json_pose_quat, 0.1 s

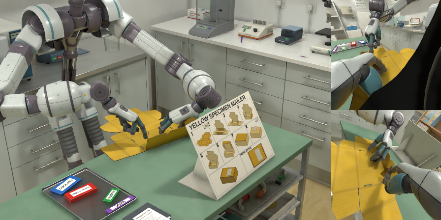R 582 -160 938, -4 -3 -100, 80 59 -5, 0, tips 45 96 117, 40 136 150, 7 50 80. L 639 65 906, -47 6 -88, 24 97 -7, 82, tips 24 -8 154, 30 -110 155, 7 -110 154. Base. Camera 1962 -1328 1905, -63 65 -42, 72 69 -2
{"right": {"position": [0.582, -0.160, 0.938], "rotation": [0.009, -0.451, -0.892, 0.024], "gripper": 0.000, "thumb": [0.045, 0.096, 0.117], "index": [0.040, 0.136, 0.150], "middle": [0.007, 0.050, 0.080]}, "left": {"position": [0.639, 0.065, 0.906], "rotation": [0.243, -0.127, -0.962, 0.003], "gripper": 0.082, "thumb": [0.024, -0.008, 0.154], "index": [0.030, -0.110, 0.155], "middle": [0.007, -0.110, 0.154]}, "base": [0.000, 0.000, 0.000]}

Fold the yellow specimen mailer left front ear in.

{"right": {"position": [0.566, -0.168, 0.940], "rotation": [0.010, -0.451, -0.892, 0.024], "middle": [0.007, 0.049, 0.080]}, "left": {"position": [0.638, 0.066, 0.899], "rotation": [0.245, -0.125, -0.961, 0.005], "gripper": 0.083, "thumb": [0.022, -0.006, 0.154], "middle": [0.006, -0.110, 0.155]}}
